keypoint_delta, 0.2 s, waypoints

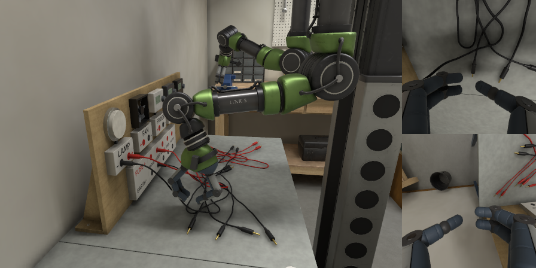R 89 198 1340, -20 98 4, -19 0 -98, 19, tips 0 -19 129, 12 18 131, -12 18 131. L -30 379 582, -19 98 -6, 93 16 -34, 20, tips 0 19 129, 12 -18 131, -12 -18 131. Base. Camera 1252, -1 33 95, 100 2 0

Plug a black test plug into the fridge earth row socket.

R500500500501500504499500495t500500500i500500500m500500500 L487534502523498500530507497t500500500i500500500m500499500
